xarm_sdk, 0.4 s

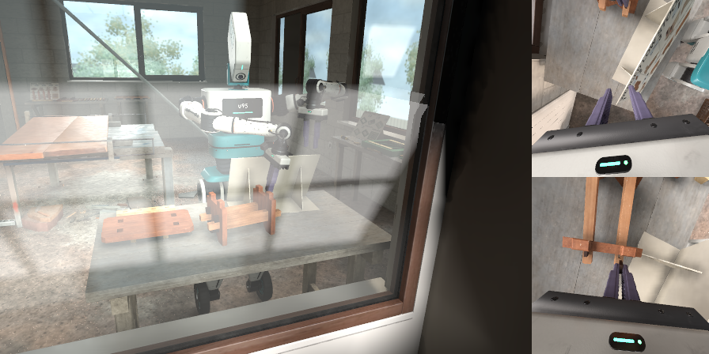R 470 10 155, -16 -15 -98, -98 -11 18, 7. L 400 240 317, 0 0 -100, -88 -47 0, 40. Base. Camera 1807 -562 668, -88 37 -30, 38 93 2
right.set_servo_cartesian([470.3, 10.3, 155.5, 169.8, -7.6, -82.2])
right.set_gripper_position(45)
left.set_servo_cartesian([399.8, 239.6, 316.5, -179.9, -0.1, -62.2])
left.set_gripper_position(264)
base.move(0.0, 0.0, 0.0)

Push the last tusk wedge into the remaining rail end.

right.set_servo_cartesian([471.6, -4.5, 144.8, 169.8, -7.6, -82.3])
right.set_gripper_position(0)
left.set_servo_cartesian([399.8, 239.5, 316.6, -179.9, -0.1, -62.2])
